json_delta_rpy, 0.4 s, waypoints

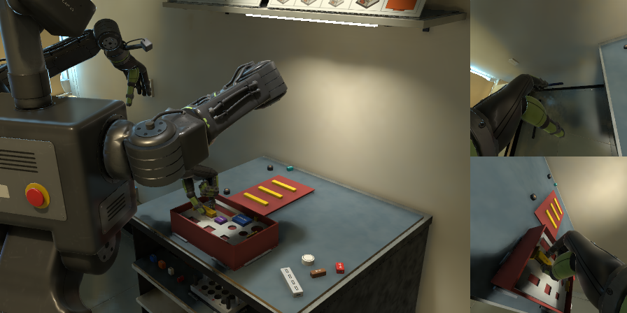R 336 -200 70, -20 -36 -91, 87 -50 0, 6, tips 15 32 124, 16 60 126, 7 45 63, -10 42 56, -22 41 51. L 567 88 281, 0 0 -100, -100 0 0, 96, tips 15 12 123, 21 -106 124, 4 -106 125, -13 -107 122, -28 -104 102. Base. Camera -637 -565 640, 89 26 -38, 28 -96 -2

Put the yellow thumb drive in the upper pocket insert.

{"right": {"position": {"x": -0.9, "y": -0.2, "z": 0.3}, "grip": 0.15, "thumb": {"thumb_x": -0.2, "thumb_y": -7.6, "thumb_z": 0.2}, "index": {"index_x": -1.1, "index_y": 8.3, "index_z": -0.3}, "middle": {"middle_x": 0.0, "middle_y": 0.0, "middle_z": 0.9}, "ring": {"ring_x": 0.0, "ring_y": -0.5, "ring_z": 0.3}, "little": {"little_x": 0.4, "little_y": -0.2, "little_z": 0.7}}, "left": {"position": {"x": -0.2, "y": -0.3, "z": 0.1}}, "base": {"forward": -0.2, "left": 0.1, "turn_left": 0.0}}
